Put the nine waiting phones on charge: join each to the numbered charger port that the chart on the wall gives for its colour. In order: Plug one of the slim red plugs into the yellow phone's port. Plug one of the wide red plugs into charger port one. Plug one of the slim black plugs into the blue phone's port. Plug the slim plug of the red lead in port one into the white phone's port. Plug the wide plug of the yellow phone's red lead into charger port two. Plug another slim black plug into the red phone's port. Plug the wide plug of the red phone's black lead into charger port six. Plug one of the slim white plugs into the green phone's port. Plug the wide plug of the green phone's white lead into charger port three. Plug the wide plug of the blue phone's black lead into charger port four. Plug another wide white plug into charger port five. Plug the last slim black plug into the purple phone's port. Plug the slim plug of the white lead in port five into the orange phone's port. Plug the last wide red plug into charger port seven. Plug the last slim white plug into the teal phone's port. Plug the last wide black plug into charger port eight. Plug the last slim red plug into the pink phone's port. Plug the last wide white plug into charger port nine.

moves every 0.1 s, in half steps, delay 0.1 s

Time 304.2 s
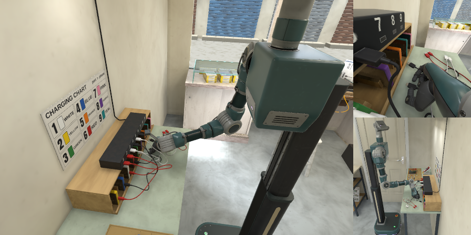C533 R471683452448585512522500598010t518530607i518564608m506544568r490541561l478540555e568629445

Rr499500500
hold
Rt499500500
Rr500500499
Rt499503500i500497500m500500507r501499505l501499505
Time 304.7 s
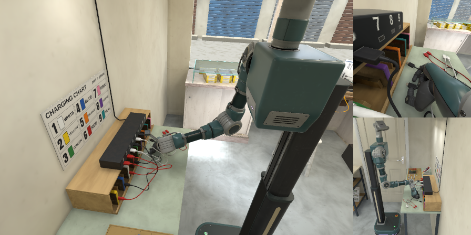C533 R471683451449585513524499597009t518530606i518564608m506544568r489541561l478540555e568629444

Rt499505500i500495500
Rm500500505
Ri500495500
Ri500495500
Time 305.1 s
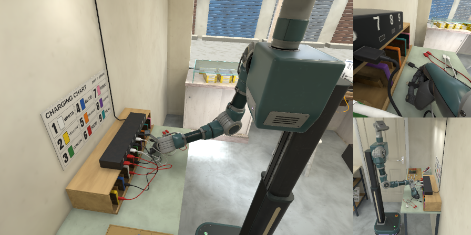C533 R471683451449585513524499597003t518534606i518560608m506544574r490540565l479539559e568629444

Rt499499500i500499500
Rt500503498i501496498m500500498r500501499l500500499
Rt500507497i501493497m500500497r500500497l500500497
R503498498i501492497m500500497
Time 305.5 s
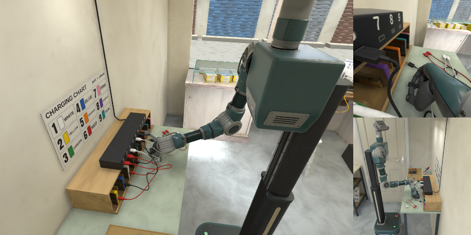C533 R471683451449585513524499597002t518534606i519558607m506544573r490540565l479539559e567629444

R503490498t500507497m500500497r500500497l501501497
R502482499t500508496m500500497r500500497
R502478499t500506497i501494497m500500497r500500497l501501498
R502476499t500504499i501496498m500500497r500500497l500500498
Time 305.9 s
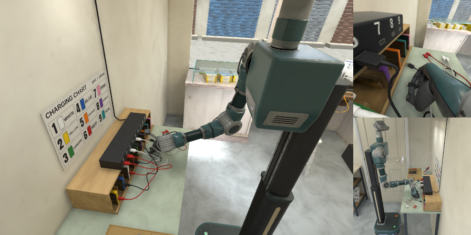C533 R471681451449585513524500597002t518534606i518557608m507544569r490540561l479540555e568629445

R502476499m500500497r500501498l500500498
R500484497m500500497
Rm500501498l500501499
Rr499502499
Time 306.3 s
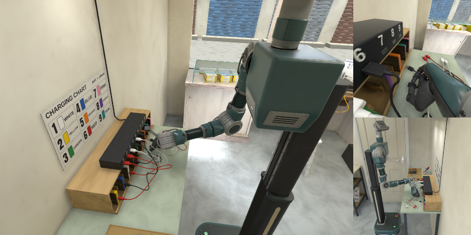C533 R471677451449585513524500597002t517534607i519557608m507544565r491541558l479540553e569629445

hold
R502496499498500501500
R506486501491500502500
R508478504481502502500
R508476507466502502500e517498522
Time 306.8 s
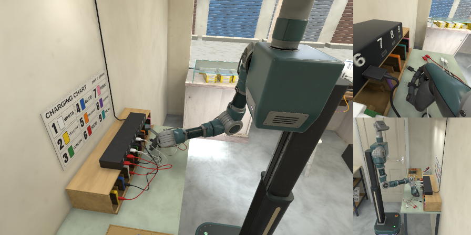C533 R472675451448585509524504597002t517534607i519557608m507545565r490542558l479541552e569629445

R503480508454502503500e517498525
R499482506445502505500t501504498e517496522
R498486501442502505500e517496515
R500488500440502504500e514496514
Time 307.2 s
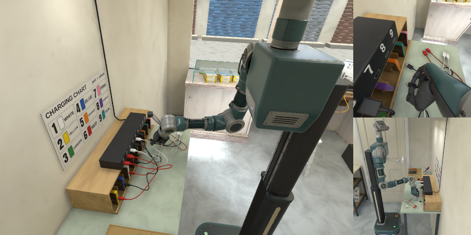C533 R472672452446582482525536590002t518534606i519557608m507545565r490542558l479541552e573629449

R499490498438502505500e511498514
R499492498438502505500t500505498i500495498
R498494497438502505500i501494497m500500499r500500499l500500499
R498496497438504505500t500506497
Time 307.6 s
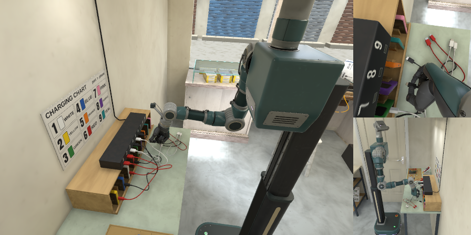C533 R471670451443566451524571566002t517534606i518557608m507545565r490542558l478541552e575628452

R493496495438504505500t501504499i501496498
R492500493441502506500
R491502492442502507500m500500501r500500501l500500501
R491502492449502507500t501505498i501495498
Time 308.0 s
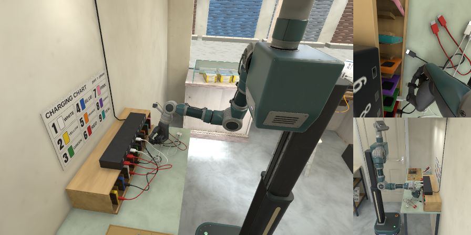C533 R469669449439537430522593530002t517534607i519557608m507545564r490542557l478541552e574628452

R491504492458500505500t501504498
R487508490470500504500l501500500
R483508491481500502500
R488504491491500502500
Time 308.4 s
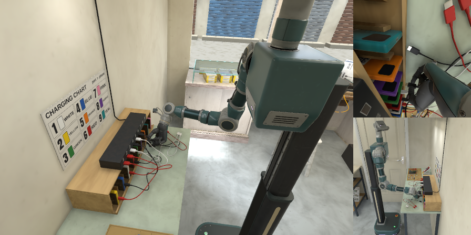C533 R467669448438515423519598503002t517534607i519557609m507545565r490542558l478541552e569628451

hold
R503500498
hold
R502500499
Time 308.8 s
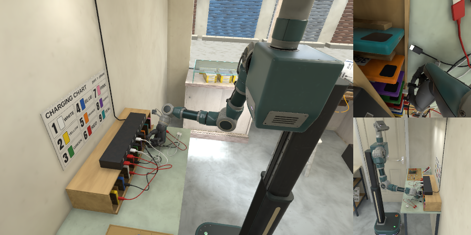C533 R465669447438513423519598501002t518534607i519557609m507545565r490542558l479541552e567628450

hold
hold
R500500497
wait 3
R496502498499502498500t500505498i500495497
R492504499r500500499
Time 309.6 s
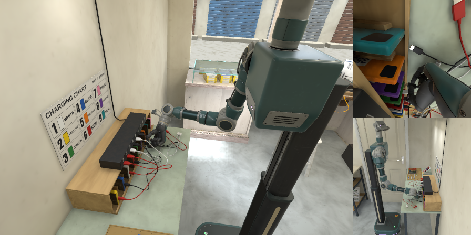C533 R465670447438513423519598501002t517534607i519557609m507545565r490542558l479541552e567628450

R489504499t501506498m500500499r500501499l500500499
R489500499
R492498499r500501499
R494498499
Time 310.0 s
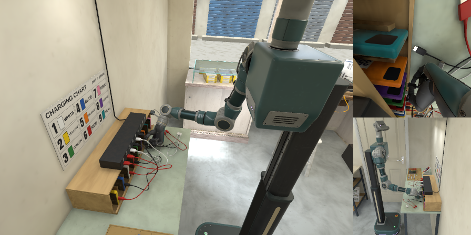C533 R463670447437513423519598501002t517534607i518557609m507545564r490543557l478541552e565628450

R496498498
R496498498
R496498498
R496498501t501506497i501493497m500500499
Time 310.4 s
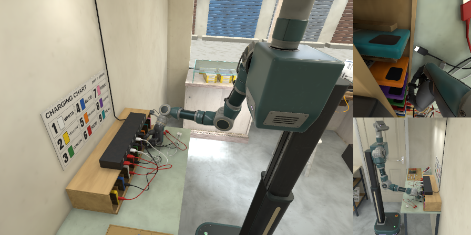C533 R462670447437513423519598501002t517534607i518557608m507545564r490543556l478541551e564627451

Rt501508496i502492496
Rt501509496i502491495
Rt502510495i502490494
Ri502489494
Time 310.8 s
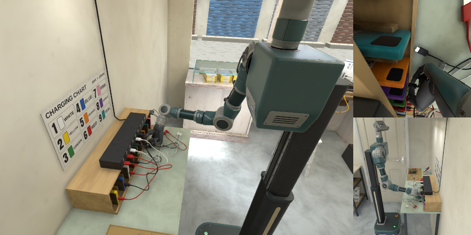C533 R462670448437513423520598501002t517534606i519557609m507545563r490543556l478541551e563627451

Rt502513493i502487492
R493498498t503519489i503482488
R489496499t503520488i501481487
R486498498i501481486
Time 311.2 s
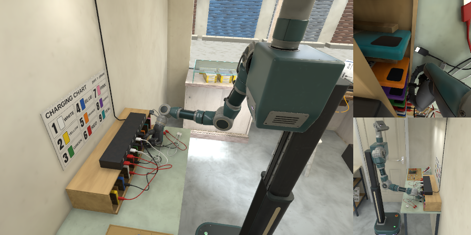C533 R461671448437513423520598501001t516535606i520557609m507545563r490543556l478541551e563627451

R485498497
R485496497i504480486
R485496497
hold
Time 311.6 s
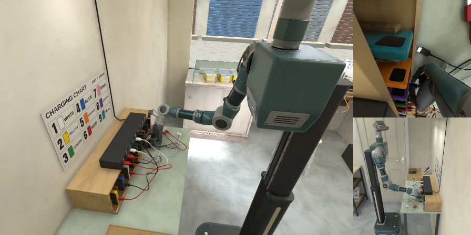C533 R460671448437513423520598501001t515535606i518558609m507545563r490543556l478541551e561627451

hold
R492496496
hold
hold
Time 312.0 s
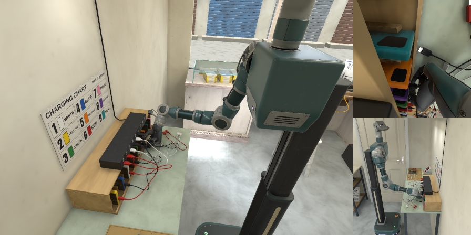C533 R460671448437513423520598501001t514535606i518558609m507545563r490543556l478541551e561627451

R496496495t505515492i503485490m500500502r500499501l500500501
R500496497t504504498i501496496m500499506r500498506l501498503
R502496499t503497501i499504498m500497509r500498508l501498507
R503496500t503495502i499505499m500499509r500498507
R507498509t502495501i499505499r500499506
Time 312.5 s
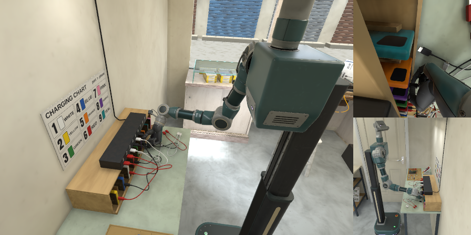C533 R460670448437513423519598501001t516535606i518559608m507543569r490541562l479540555e561627451

R515498519i499504500m500501502r500500503l500500502
R523494525t502497500r500500501
R531488526t500499500i499503501
R538478529506498501500t500501500r500500499
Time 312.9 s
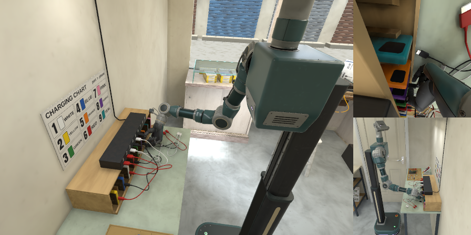C533 R462670451437513423519598501008t518530607i518563607m507543574r490540567l479539559e563627453

R541468529514496499500i500499500
R539468527530496496500i500498500
R535476528546496497500
R531482524556496497500i500499500
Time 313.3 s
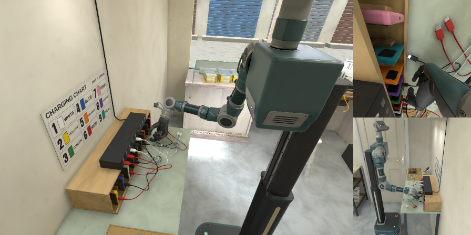C533 R469665458439522424521597511008t518531607i518564608m507543574r490540566l479539559e570627457

R529484523559496494500
R526488520559496494500e533490525
R526490520560496496500
R525492516560496496500
